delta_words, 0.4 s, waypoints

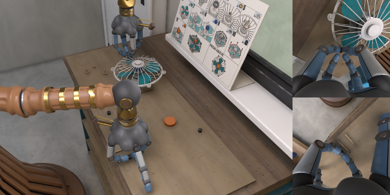R -54 797 607, 0 100 0, 89 0 46, 9, tips 0 -14 163, 136 0 166, 0 15 164, -135 0 166. L -78 686 1101, 0 100 0, 41 0 -91, 18, tips 0 19 179, 18 1 179, 0 -19 179, -19 0 179. Base. Camera 819, 0 65 76, 100 0 0

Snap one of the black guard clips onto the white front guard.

R right 7 up 2 near 11 cw 1 close 9t500505497i492500506m501491494r512500508 L right 0 cw 1 close 9t500495500i494499500m500505500r505500500 B500500500
